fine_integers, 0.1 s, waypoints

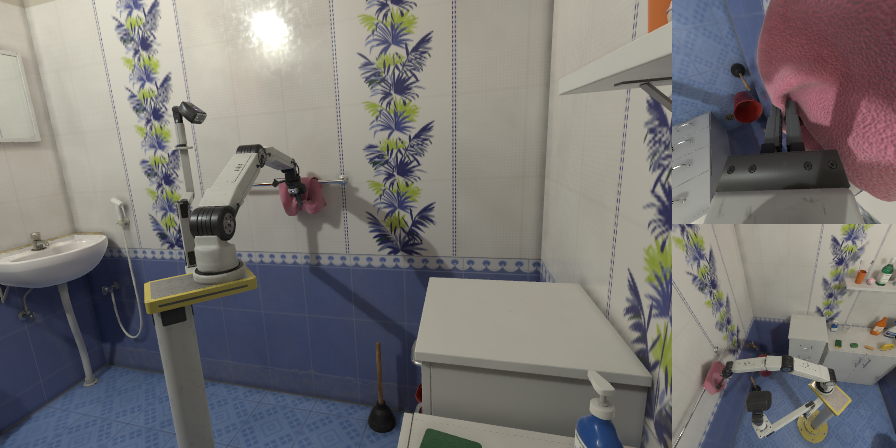R 563 538 372, 33 32 -89, 63 63 46, 4. Camera -26 -993 625, 43 88 -22, 89 -46 -7
56324,53822,37199,11055,26578,6502,433

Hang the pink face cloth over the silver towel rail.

57020,54465,36868,11093,26669,6338,0
